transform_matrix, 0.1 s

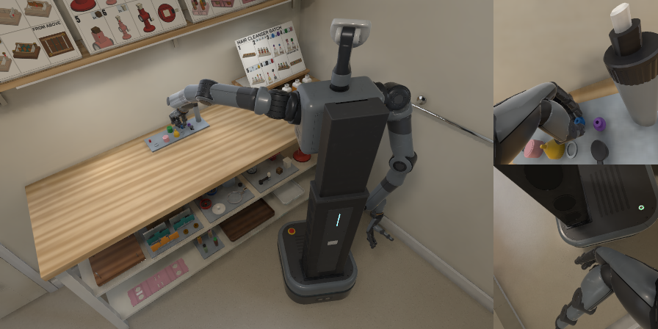R -119 -299 467, -80 -39 -46, 23 52 -82, 96, tips 17 -13 122, 29 106 123, 6 107 125, -18 107 121. L 540 700 894, 0 0 -100, -59 -81 0, 12, tips 17 -31 123, 25 -59 125, 6 -58 125, -13 -40 67. Base. Camera -859 382 1896, 71 -2 -70, -10 -99 -8
right matrix: -0.561 0.225 -0.797 -0.119 0.760 0.523 -0.386 -0.299 0.330 -0.822 -0.465 0.467; gripper: 0.096; thumb: 0.017 -0.013 0.122; index: 0.029 0.106 0.123; middle: 0.006 0.107 0.125; ring: -0.018 0.107 0.121
left matrix: 0.811 -0.586 0.001 0.540 -0.586 -0.811 0.002 0.700 -0.001 -0.002 -1.000 0.894; gripper: 0.012; thumb: 0.017 -0.031 0.123; index: 0.025 -0.059 0.125; middle: 0.006 -0.058 0.125; ring: -0.013 -0.040 0.067
base: 0.000 0.000 0.000

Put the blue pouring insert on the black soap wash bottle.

left matrix: 0.810 -0.586 0.001 0.540 -0.586 -0.810 0.002 0.700 -0.001 -0.002 -1.000 0.895; gripper: 0.006; thumb: 0.016 -0.032 0.123; index: 0.025 -0.054 0.125; middle: 0.006 -0.055 0.125; ring: -0.013 -0.041 0.067
